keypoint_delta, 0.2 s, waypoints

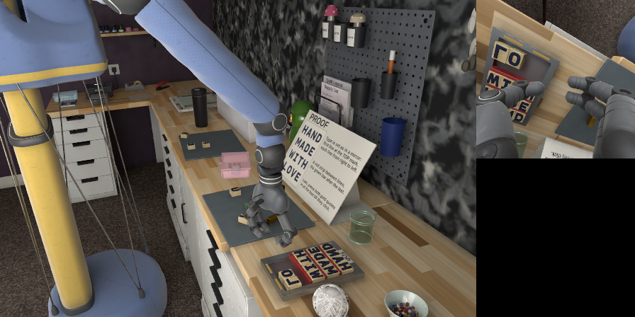R 69 643 865, 0 100 0, -68 0 74, 36, tips 0 -30 159, 15 29 160, -15 29 160. Base. Camera 1460, -2 41 91, 100 4 0

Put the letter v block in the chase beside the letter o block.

R482498549464499490535499510t500500500i500500500m500500501 B500500500
